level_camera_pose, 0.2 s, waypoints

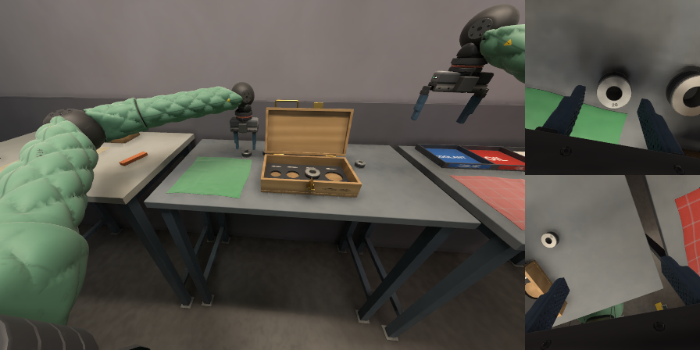R 539 161 543, 0 100 0, 96 0 -28, 110. L -75 334 710, 0 100 0, 100 0 -8, 63. Head 16 34. Camera 381, 0 57 82, 100 0 0
R635540386500600500596500472110 L481583427500600500600500492063 E500500

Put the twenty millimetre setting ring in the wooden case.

L482589428500600500600500492066 E499500
